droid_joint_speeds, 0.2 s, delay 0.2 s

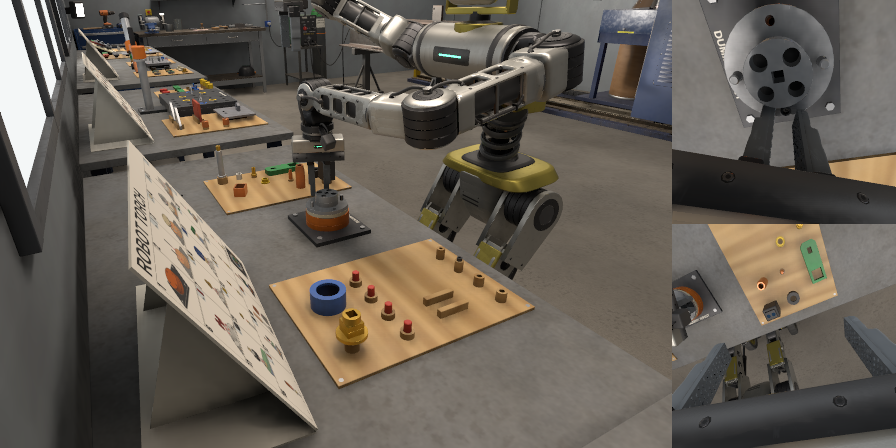R joints 135 60 -102 102 -62 112 -124, 368 -292 1141, 0 0 -100, -17 -99 0, 110. L joints 78 6 -86 85 78 -91 -34, 418 -45 852, 0 0 -100, 92 -39 0, 19. Torso joints 366. Base. Camera 814 836 1236, -40 -81 -44, -89 45 -2

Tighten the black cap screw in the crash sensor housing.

[0.00, 0.01, 0.00, 0.01, 0.00, -0.01, 0.00, 0.00, -0.10, -0.02, 0.14, -0.07, -0.12, -0.10, 2.02, 0.79, 0.003, 0.000, 0.000, 0.00]
